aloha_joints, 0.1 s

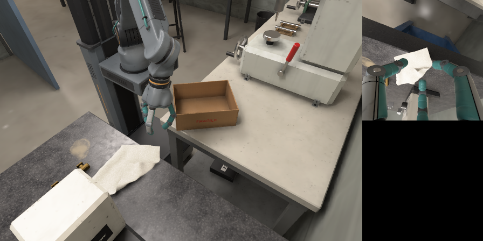R joints 30 28 100 -34 53 -21, 480 -314 204, 0 -28 -96, 99 -16 5, 55, tips 0 -43 147, 28 16 147, -28 16 146. Torso joints 496. Camera 866 -655 771, -43 53 -73, 80 60 -3
[0.528, 0.487, 1.749, -0.586, 0.924, -0.373, 0.39, 0.000, -0.043, 0.147, 0.028, 0.016, 0.147, -0.028, 0.016, 0.146, 0.496]

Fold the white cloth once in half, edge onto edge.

[0.480, 0.493, 1.808, -0.727, 0.861, -0.194, 0.69, 0.000, -0.058, 0.147, 0.050, 0.029, 0.147, -0.050, 0.029, 0.147, 0.496]
